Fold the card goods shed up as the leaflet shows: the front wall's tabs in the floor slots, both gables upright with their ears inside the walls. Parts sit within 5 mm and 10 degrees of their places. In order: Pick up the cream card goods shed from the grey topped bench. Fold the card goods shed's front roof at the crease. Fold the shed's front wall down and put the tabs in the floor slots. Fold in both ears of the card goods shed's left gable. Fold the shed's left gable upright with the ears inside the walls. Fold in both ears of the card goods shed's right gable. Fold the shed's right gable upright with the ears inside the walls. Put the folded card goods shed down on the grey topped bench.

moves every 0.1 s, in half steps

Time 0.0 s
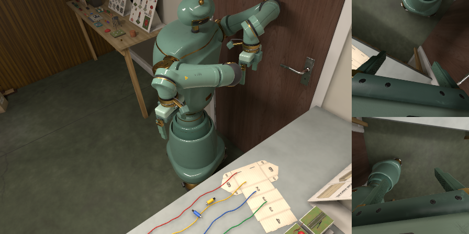C543 R479667416499600500438500421110e538636451 L563660477500600500562500579110e598613540

hold
B500498500
B500492501
R498500500 L498500500 B499484503
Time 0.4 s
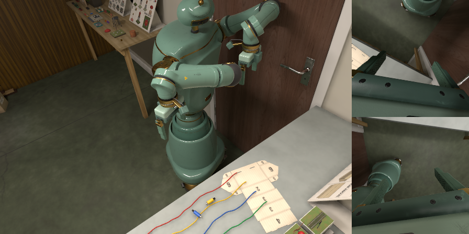C543 R478667415499600500439499421110e537636450 L562660476500600500562501579110e597613539

B499475504
B498468504
B498462505
B498456507
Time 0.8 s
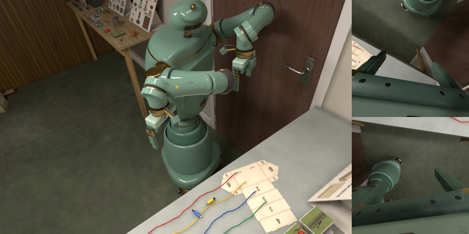C543 R470667403499600500440500420110e530636441 L553660466500600500560500580110e588613530

B498451507
B498448507
R498500498 L498498498 B498446508
B498445508
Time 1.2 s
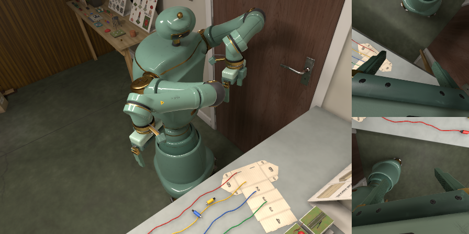C543 R459667385499600500442500419110e518636425 L540660449500600500559500581110e574613516

B498446508
B498448508
B498451507
B498455506
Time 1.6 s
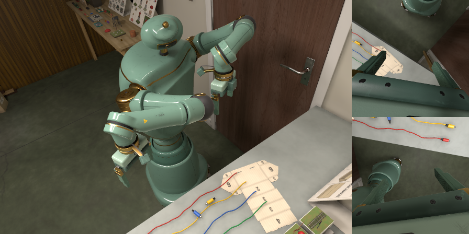C543 R448667367499600500443500418110e506636408 L528660433500600500557500582110e561613500

B498461505
B498467505
B499474504
B499483502
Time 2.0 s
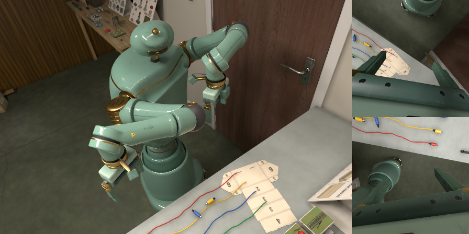C543 R442667357499600500445500417110e498636397 L521660424500600500556500583110e552613490

B499491501
hold
hold
hold
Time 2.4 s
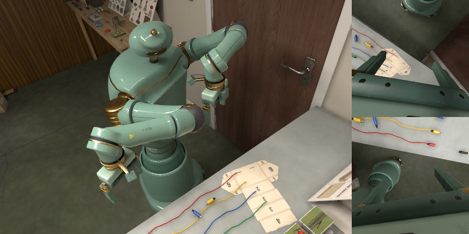C543 R441667356499600500445500417110e497636396 L521660423500600500556500583110e550613489

hold
hold
hold
hold
R498496500 L498496500
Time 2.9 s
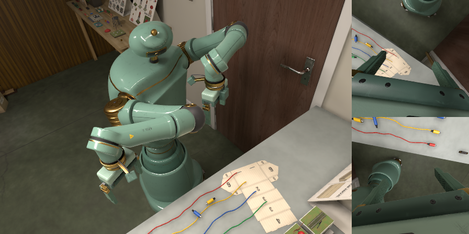C543 R441667356499600500445500417110e497636396 L521660423500600500556500583110e550613489

R498486502e496488502 L498486502e492480505
R498474502e493476507 L496472502e487462507
R496462502e491466509 L496460502e483452510
R496454502e489460509 L496454502e481448508
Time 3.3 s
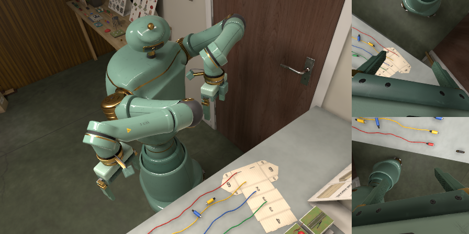C543 R441660356499600500445500417110e496631397 L520653424500600500556500583110e548606490

R498446502500500498500e489452511 L498446502500500498500e479444510
R500446502e489450511 L500446500e481446508
R498454500e491458511 L498454502e485452506
R500456500e491460511 L498456500e485452506
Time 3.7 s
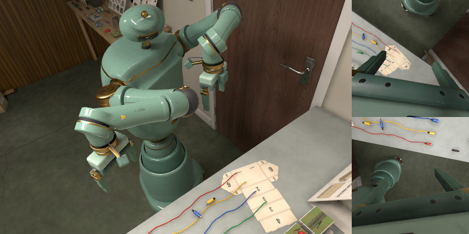C543 R441649356500600500445500417110e493621399 L520642424501600500556500583110e543595492

R500456500e491460511 L500456500e485452506
R498456500e491460509 L500456500e486456505
R498460500e493464509 L500460500e488458505
R500458500e493462509 L500458500e488456505
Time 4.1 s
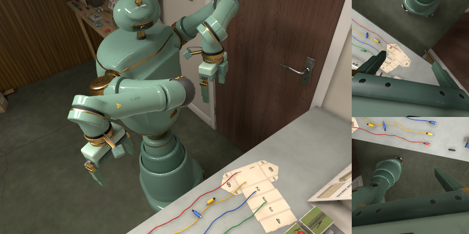C543 R441640356500600500445500417110e491612401 L520633424501600500556500583110e540585493

R500456500e493460509 L500458500e488456505
R500458502e493462509 L500458502e490458503
R500456502e493460509 L500456500e488456503
R500456500e493460509 L500456500e488456503
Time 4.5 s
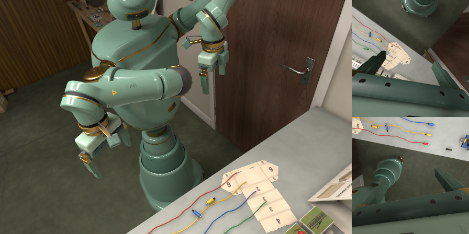C543 R441631356500600500445500417110e490603403 L520623423501600500556500583110e538575493

R500460500e495462507 L500460500e490458503
R500460500500500502500e495464507 L500462500500500502500e490458503
R500464500e495466507 L500464500e492460503
R500474500e496474504 L500474500e496466500
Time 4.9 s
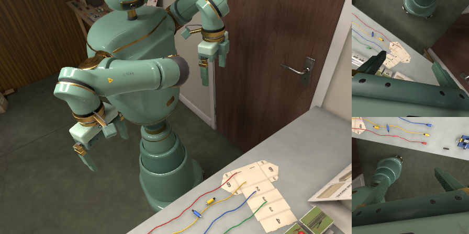C543 R441623356499600500445500417110e489595404 L520616423500600500556500583110e536566494

R500486500 L500486500
L500496500
hold
hold
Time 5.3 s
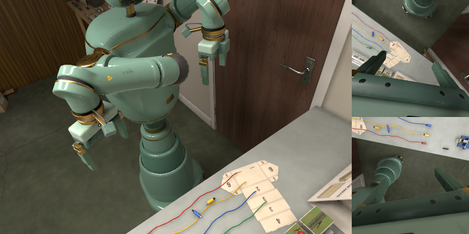C543 R441622356499600500445500417110e488594404 L521615423500600500556500583110e536564494

hold
hold
Re501488506
R500498502e500464518
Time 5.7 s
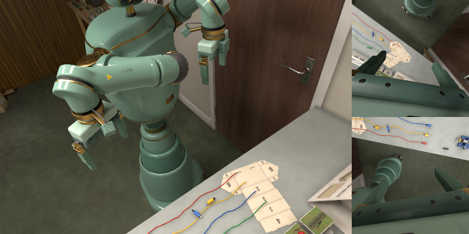C543 R441622356499600500445500417110e488593405 L521615423500600500556500583110e535564494

Re499446528
Re493436529
Re489434529
R498498500e485434528
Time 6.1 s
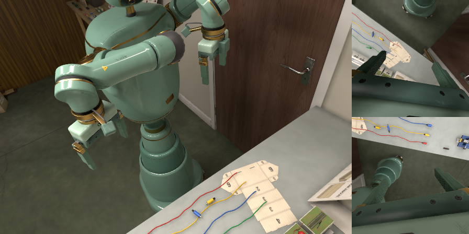C543 R441622356499600500445500417110e487580411 L521615423500600500556500583110e536564494

Re479430528
R498498500498498504500e477436529 L500500502
R491496491494492523500e499484526 L509502511497492508500
R484494478488484543500e530552519 L518504520494486515500
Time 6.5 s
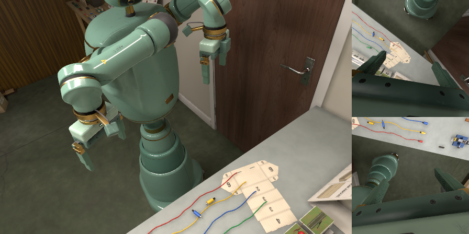C543 R439622354488599497449492415110e484570417 L522615425496600498552504585110e537564495

R487494475487480552500e552630501 L527506525494482519500
R496496476489478549500 L523506526494480521500
R498498478491478547500e527658491 L518506522494480521500
R496496480493478549500e513650493 L515506525494482519500
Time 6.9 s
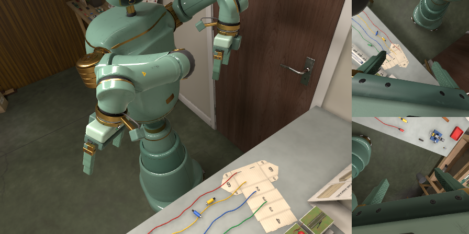C543 R438621349454588486470470409110e493598416 L527617430482598492538515591110e546569504

R503498476494472561500e498652504 L517506528492478523500
R517498470494462577500e482664518 L520506534491470531500
R531502471495454589500e465672532 L520506536492466535500
R543506473498450593500e443668536 L516506537492466535500
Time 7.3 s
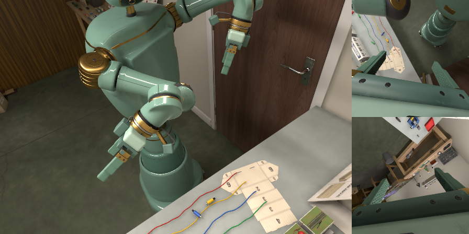C543 R443620343420549464519464409110e490631420 L531619437463591480512526596110e556578517

R552514476502450592500e423658536 L511502533494466535500
R558522480504452592500e396654523 L507498529494464535500
R565528485504452592500e363648500 L507498527494464537500
R571536491504452594500e353624497 L507496525496464537500
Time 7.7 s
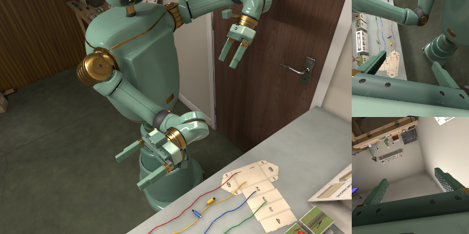C543 R457625339424494435565497424110e468664424 L533619443448577464478529593110e561589532

R576542498502452594500e360594511 L506492521496466535500
R581546506502452594500e367570516 L506488519496466535500
R584546513498454595500e373552517 L508486517496466537500
R586548519494454593500e376538509 L510486517496464541500
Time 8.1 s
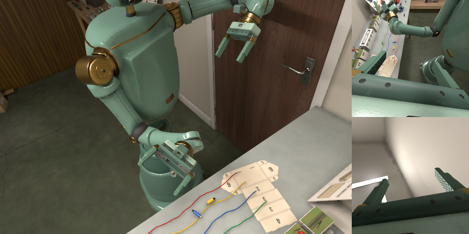C543 R475636340469456416571549449110e441680428 L535616447441561447448522582110e562597545

R591548525490454594500e376524491 L512484515498464540500
R594544532484454594500e378510473 L513482511498466538500
R595540540477452591500e387498456 L515480508498468538500
R598540548471452589500 L517480508498470538500
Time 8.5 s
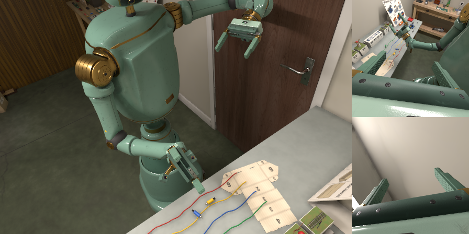C543 R496645348533447422540583460110e416683424 L539612449442543431425503566110e561603556

R602542554465450588500 L519480508500468538500
R605546559463448586500 L523478508500468540500
R597554562461448585500 L525478507498468542500
R589564563459448585500 L527480505498470540500
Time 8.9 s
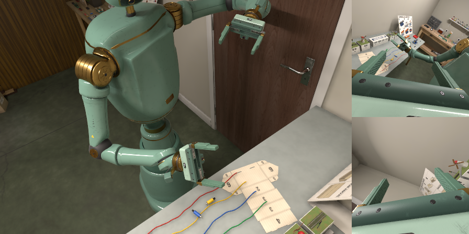C543 R517657360585469457502584445110e403678409 L544608451450526418414478546110e558607565

R577576560457450585500 L529480505500470540500
R564584556454450583500 L531480505500472540500
R553590545454450583500 L535480504500472540500
R545592529452452583500 L536482502500472542500
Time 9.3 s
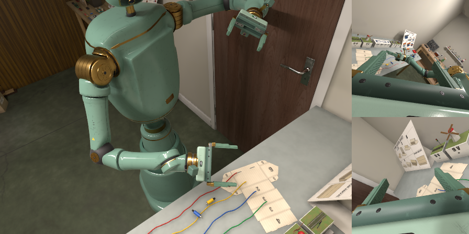C543 R531676371598520494484556419110e408675400 L551604452462514408417451527110e555609570

R538594520452452583500 L538484502501472544500
R534594521454450583500e595446426 L541484504499472544500
R525590528459448585500e616452454 L541486506499472544500
R512584539465448584500 L541490506500474542500
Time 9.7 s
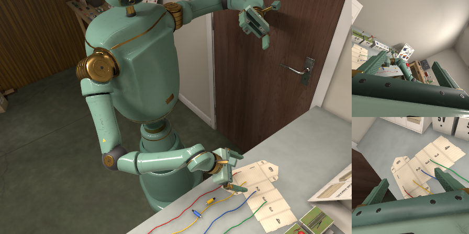C543 R538696377567574512495520402110e427664385 L560601452479504402434425511110e553609575

R494568539465448586500 L541490504500476540500
R479550534465448586500 L542492502498476542500
R474528521468456576500 L538494502498478538500
R477508510472468557500 L528496501499482528500
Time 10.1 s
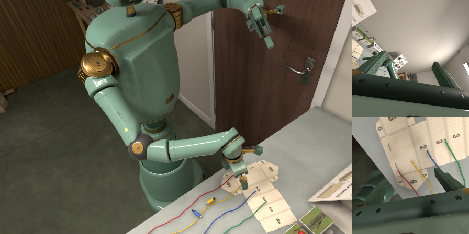C543 R534706383511599505524502403110e453652384 L569600453495500400458409502110e552607577

R484496502482482536500 L516496500500490516500
L504498500501496506500
R496500500498498504500
L498498500500500500500
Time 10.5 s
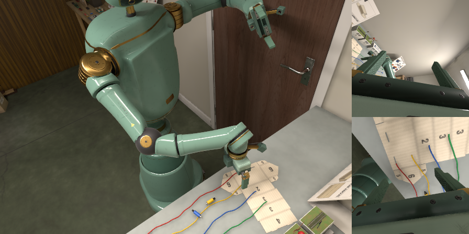C543 R532705383500600500530500404110e460649387 L570599452499500400462407500110e552606577

hold
R500498502
hold
hold
R498498500 L496498498
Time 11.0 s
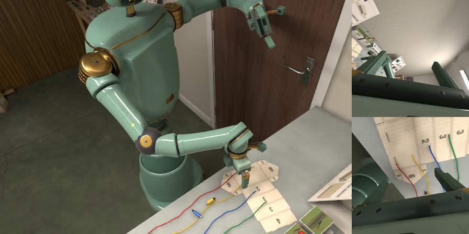C543 R532705383500600500529500404110e461649387 L570599453498500400463407501110e552606577

hold
hold
R498502500
R494514501
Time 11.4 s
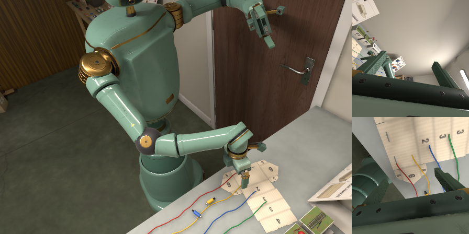C543 R532705383500600500529500404110e460649387 L570599452498500400463407501110e552606577

R490530501
R486544499
R486550499
R490542499
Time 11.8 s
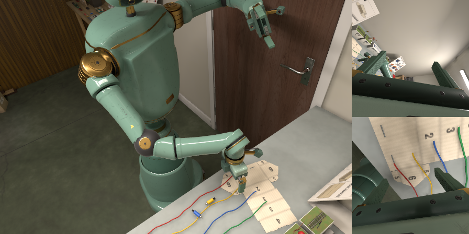C543 R530714383500600500529500404110e458652388 L570599452498500400463407501110e552606577

R496530500
R500516500
hold
hold
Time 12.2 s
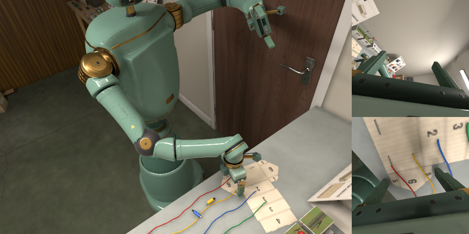C543 R529718383500600500529500404110e458654389 L570599452498500400463407501110e552606577

hold
R498502500
R500506500
R500510500500502500500
R502510500
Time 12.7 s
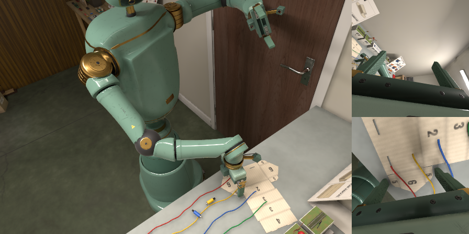C543 R529720383500600500529500404110e458654389 L570599452498500400463407501110e552606577

R500510500
R500510500
R500498500
hold
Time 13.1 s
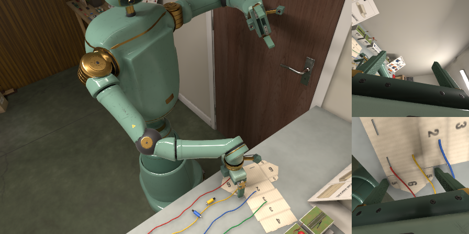C543 R529720383500600501529501404110e459654390 L570599452498500400463407501110e552606577

hold
R498500500
hold
hold
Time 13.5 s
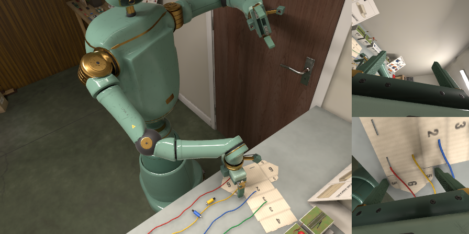C543 R529720383500600500529500404110e459654390 L570599452498500400463407501110e552606577

R500504500
R500506498
R500508498498500498500
hold
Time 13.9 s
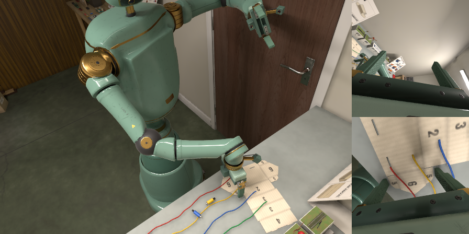C543 R529720383500600501529501404110e459654390 L570599453498500400462407501110e552606577

hold
R500508498498500500500
R500508498500500500491
hold
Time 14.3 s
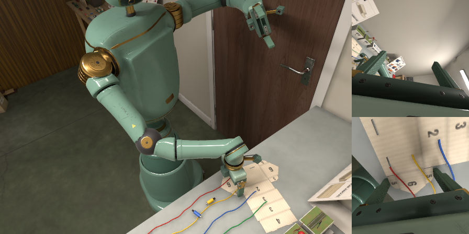C543 R529721383500600501529501404103e459654390 L570599453498500400463407501110e552606577

hold
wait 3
R498500500
R498490500
R500476500
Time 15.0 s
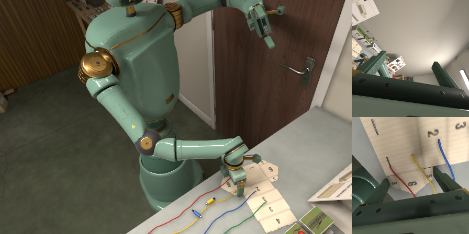C543 R529720383500600501529501404103e458654389 L570599452498500400463407501110e552606577

R500462500
R498452500
R498448500
R500466500
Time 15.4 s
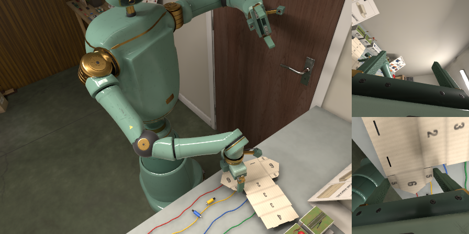C543 R529710383500600501529500404103e457652386 L570599452498500400463407501110e552606577

hold
hold
hold
R496468502 L493504487
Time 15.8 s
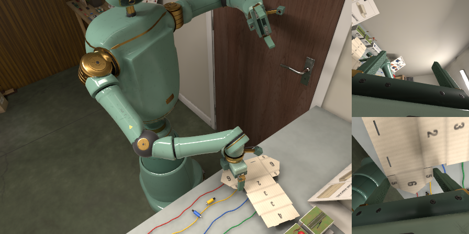C543 R529709383500600501529501404103e458651386 L570599452498500400463407501110e552606577

R495436507 L485508473
R495412507 L480512464
R493402507 L478514460
R493394507 L482510466
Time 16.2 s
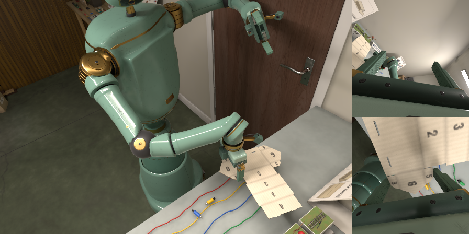C543 R529692384501600501529500404103e457646381 L566602445498500400463407501110e555605571

R493394509 L487508475
R495394509500502500500 L493504489
R495394509
R493392509
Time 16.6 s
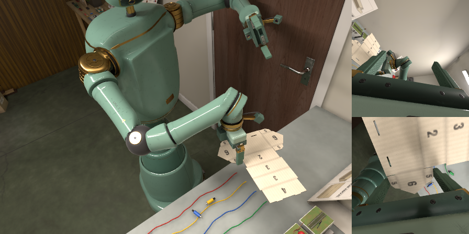C543 R528669386501600500528500404103e458632375 L564603442498500400463407501110e556604568

R493394509 L500500500
R497394512
R502396518502500500500
R511402529502504496500
